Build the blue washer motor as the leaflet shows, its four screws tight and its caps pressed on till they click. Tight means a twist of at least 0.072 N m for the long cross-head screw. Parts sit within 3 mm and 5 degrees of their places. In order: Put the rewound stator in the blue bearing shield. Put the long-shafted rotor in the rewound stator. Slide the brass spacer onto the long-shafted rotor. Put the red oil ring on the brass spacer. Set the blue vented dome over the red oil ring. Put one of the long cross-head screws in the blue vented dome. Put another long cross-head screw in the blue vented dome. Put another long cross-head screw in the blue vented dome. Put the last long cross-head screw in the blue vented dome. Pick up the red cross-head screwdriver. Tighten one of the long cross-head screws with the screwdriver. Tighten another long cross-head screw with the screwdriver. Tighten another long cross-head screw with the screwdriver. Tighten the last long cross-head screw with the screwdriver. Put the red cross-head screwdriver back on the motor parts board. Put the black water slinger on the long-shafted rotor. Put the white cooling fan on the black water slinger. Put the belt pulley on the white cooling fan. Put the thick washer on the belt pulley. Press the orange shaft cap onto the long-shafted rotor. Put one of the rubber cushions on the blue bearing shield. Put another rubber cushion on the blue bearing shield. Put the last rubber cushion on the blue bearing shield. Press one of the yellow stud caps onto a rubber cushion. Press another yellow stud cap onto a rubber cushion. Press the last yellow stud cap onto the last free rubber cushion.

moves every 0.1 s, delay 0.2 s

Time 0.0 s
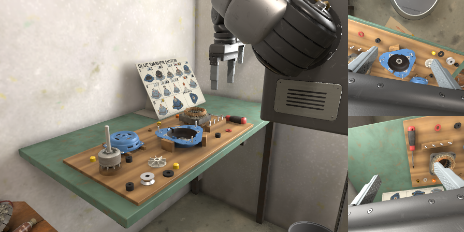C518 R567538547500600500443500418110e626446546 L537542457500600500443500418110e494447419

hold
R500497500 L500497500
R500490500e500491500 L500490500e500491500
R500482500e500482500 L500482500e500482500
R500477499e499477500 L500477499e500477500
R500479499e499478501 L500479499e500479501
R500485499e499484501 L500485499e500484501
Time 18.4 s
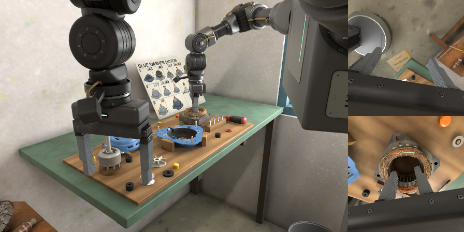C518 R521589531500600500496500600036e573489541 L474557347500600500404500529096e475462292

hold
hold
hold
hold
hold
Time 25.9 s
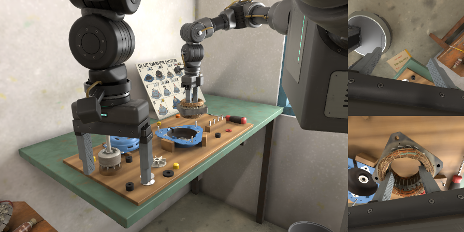C518 R516574519501600500562500579052e569484540 L474557347501600500404501529096e475462292

R493487482500527501500e490487495 L501500498
R494491482500526500500e487491494
R494493482500526500500e488494495 L501499498
R494495482500526500500 L501499499
R494495482500527500500
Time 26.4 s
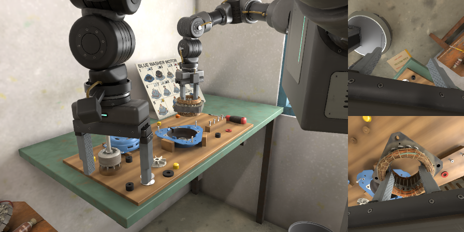C518 R513572511500600500589500546052e563480537 L474557347501600500404501529096e475462292

R493494482500526500500
R493494483500526500500 L501500498
R494495482500526500500
R494495482500526500500
R494494482500526500500e485490491
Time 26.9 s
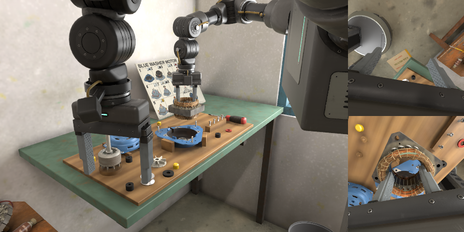C518 R510572502500600500600500499052e556480534 L474557347501600500404501529096e475462291

R494494483500527500500e485486490
R494494483501526500500e486489491
R494494482500526500500e487496492
R493494482500526501500
R494495483500527500500
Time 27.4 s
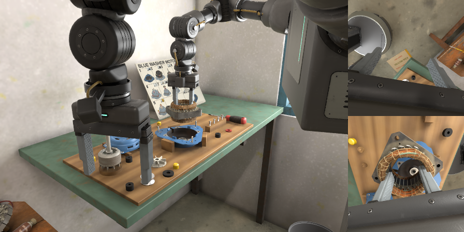C518 R506572493500600500586500449052e548478530 L474557347501600500404501529096e475462291

R495495483500526500500 L501500500
R494494482500526500500
R494494482500526500500
R494495482500526500500 L501500498
R494495483500525500500e488497491
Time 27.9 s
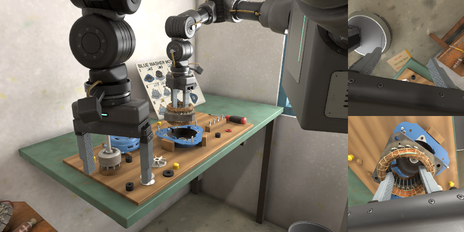C518 R503572485500600500557500418052e541479526 L474557347501600500404501529096e475462292

R495496484500523500500e487492488
R497499489500517500500e490491490
R499502494500509500500e494494494
R500503498e497498497
R501501499500501500500 L501499500
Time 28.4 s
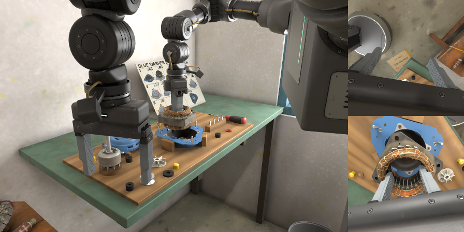C518 R500574479500600500526500403052e536478521 L474557347501600500404501529096e475462292

hold
hold
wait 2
R501495499
L501500499
hold
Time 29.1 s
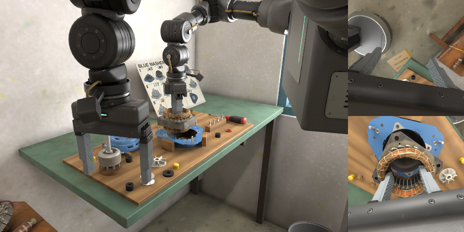C518 R500575479500600500525500403052e535479521 L474557347501600500404501529096e475462292

hold
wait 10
R504496500
R508497501500499501500
R512500502
R514502503501499501500
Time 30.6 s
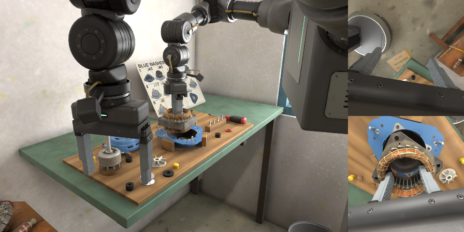C518 R501576479500600500526500403052e536479522 L474557347501600500404501529096e475462292

R510509502
R505514500
R500513498
R500507498
R500503499
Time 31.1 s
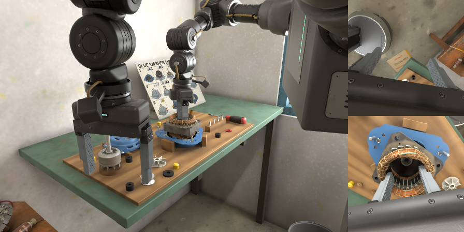C518 R505583480499600500526501404052e537484523 L474557347501600500404501529096e475462292

R502502499
R502502500
R500503500
R499500500
R501500500
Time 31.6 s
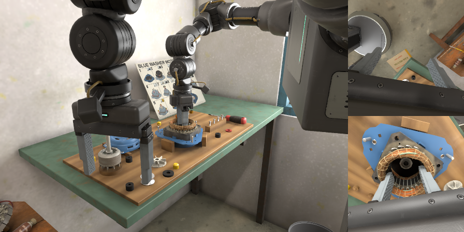C518 R505586480499600500526500404052e536487523 L474557347500600500404500529096e475462292

R500500499
hold
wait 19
R500500499500500500488
hold
hold
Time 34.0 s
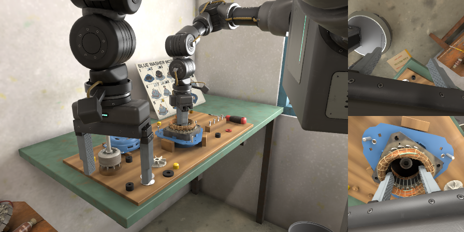C518 R505586480499600500526500404052e536487523 L474557347500600500404500529096e475462292

hold
R501501501
R501494501
R501484500
R493476493e496481495
